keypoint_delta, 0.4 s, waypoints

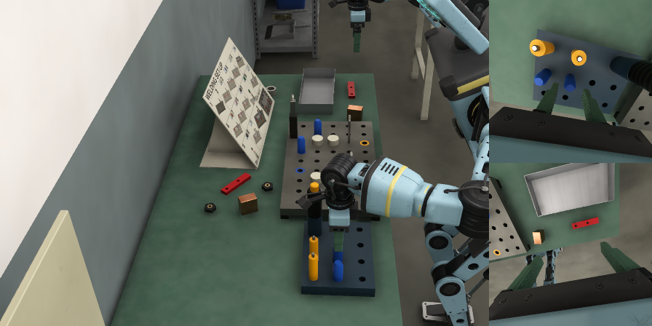R 321 929 1959, 0 100 -1, 12 1 99, 110. L 156 1060 1113, 0 100 0, 12 0 99, 45. Base. Camera 1165, -4 59 81, 100 7 0

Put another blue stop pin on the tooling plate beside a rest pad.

R500500499501500501499498501 L498535500500499501501500500 B500500500
